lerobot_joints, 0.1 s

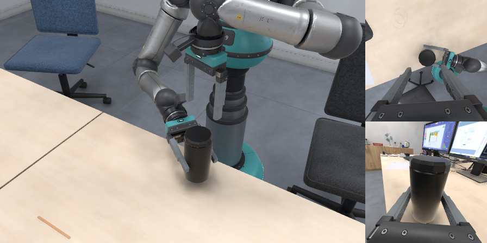R joints 21 23 -50 108 -145 25 -4, 429 121 78, 55 81 -21, 83 -56 0, 68. L joints 104 36 -83 94 102 -104 -137, 417 117 248, 0 0 -100, -30 -95 0, 80. Torso joints 129. Camera 958 402 689, -66 -42 -63, -53 85 0
{"right_j1.pos": 20.9, "right_j2.pos": 22.8, "right_j3.pos": -49.9, "right_j4.pos": 108.3, "right_j5.pos": -144.8, "right_j6.pos": 25.2, "right_j7.pos": -3.9, "right_grip.pos": 85, "left_j1.pos": 103.7, "left_j2.pos": 36.1, "left_j3.pos": -82.6, "left_j4.pos": 93.9, "left_j5.pos": 102.4, "left_j6.pos": -104.2, "left_j7.pos": -137.4, "left_grip.pos": 100, "t1.pos": 128.8}

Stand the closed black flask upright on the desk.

{"right_j1.pos": 22.6, "right_j2.pos": 30.1, "right_j3.pos": -50.5, "right_j4.pos": 109.9, "right_j5.pos": -138.2, "right_j6.pos": 21.6, "right_j7.pos": -5.2, "right_grip.pos": 74, "left_j1.pos": 103.6, "left_j2.pos": 36.1, "left_j3.pos": -82.6, "left_j4.pos": 94.0, "left_j5.pos": 102.4, "left_j6.pos": -104.1, "left_j7.pos": -137.3, "left_grip.pos": 100, "t1.pos": 129.0}
